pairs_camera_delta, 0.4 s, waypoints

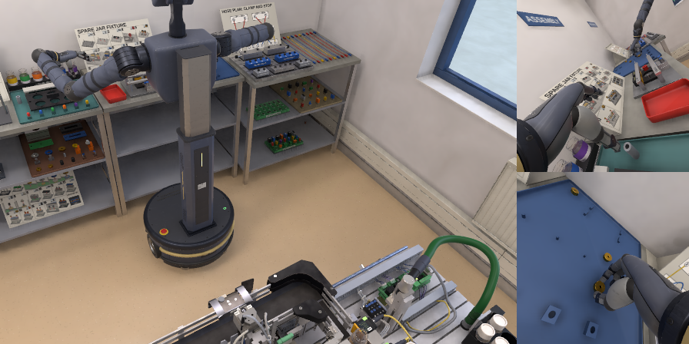R -292 -637 2576, -8 76 65, -49 -60 63, 11, tips 15 28 124, 15 64 126, 6 44 70, -10 40 62, -21 40 56. L -938 -555 2217, 26 42 87, -60 78 -20, 96, tips 15 12 123, 21 -106 124, 4 -106 125, -13 -107 122, -28 -104 102. Base. Camera 1247, 8 -75 -65

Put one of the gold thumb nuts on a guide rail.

R: position x=+1 y=-7 z=-6 grip=-11 thumb thumb_x=+1 thumb_y=+9 thumb_z=-2 index index_x=+2 index_y=-9 index_z=-3 middle middle_x=+0 middle_y=+0 middle_z=-4 ring ring_x=+0 ring_y=+0 ring_z=-4 little little_x=+0 little_y=+0 little_z=-3 | L: position x=+0 y=+0 z=+0 | base forward=+0 left=+0 turn_left=+0.0
